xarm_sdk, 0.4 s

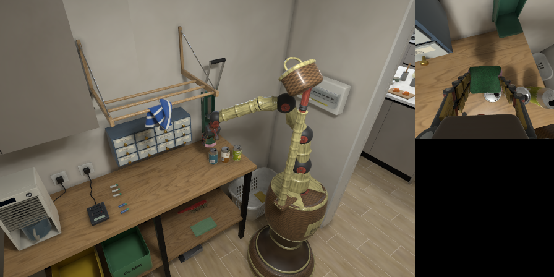R 544 364 1083, 41 -8 -91, -20 -98 -1, 70. Camera -699 1149 2130, 70 -43 -57, -53 -85 0
arm.set_servo_cartesian([543.5, 364.4, 1083.1, -179.5, -24.9, -11.7])
arm.set_gripper_position(451)

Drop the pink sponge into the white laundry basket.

arm.set_servo_cartesian([539.0, 262.2, 1087.2, -180.0, -21.6, -12.6])
arm.set_gripper_position(453)
